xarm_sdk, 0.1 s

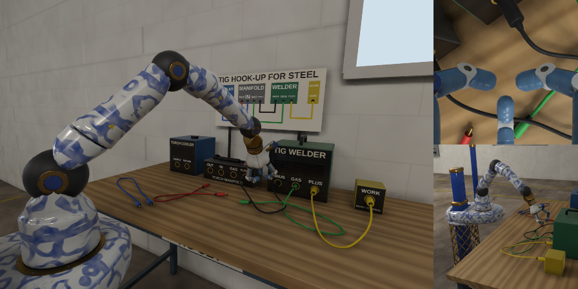R 635 -326 956, 53 -10 -84, -81 -34 -47, 22, tips 0 -19 133, 16 10 132, -17 9 132. Base. Camera -220 -471 1216, 92 37 -15, 38 -93 2
arm.set_servo_cartesian([634.9, -326.0, 955.8, -150.6, -15.4, -75.9])
arm.set_gripper_position(132)
arm.move_thumb(0.0, -18.9, 132.8)
arm.move_index(16.5, 9.9, 132.2)
arm.move_middle(-16.6, 9.4, 132.3)
base.move(0.0, 0.0, 0.0)

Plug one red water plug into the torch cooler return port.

arm.set_servo_cartesian([621.6, -268.9, 951.9, -162.7, -21.6, -65.5])
arm.set_gripper_position(131)
arm.move_thumb(0.0, -18.5, 132.6)
arm.move_index(16.8, 9.2, 132.0)
arm.move_middle(-16.4, 9.2, 132.2)
